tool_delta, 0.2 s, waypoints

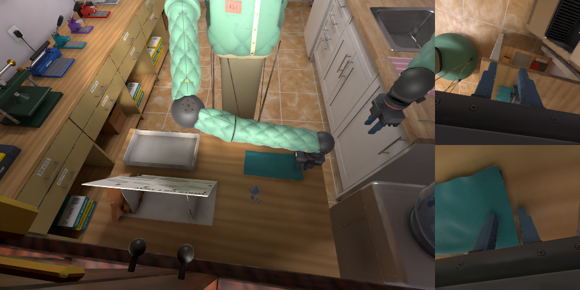R 338 854 399, -6 100 1, 99 6 -15, 32. L 550 640 460, 0 100 0, -8 0 -100, 33. Base. Camera 868, -4 85 53, 100 5 0

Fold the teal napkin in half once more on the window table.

R501498502500500500492 L500500500500500500500 B500500500
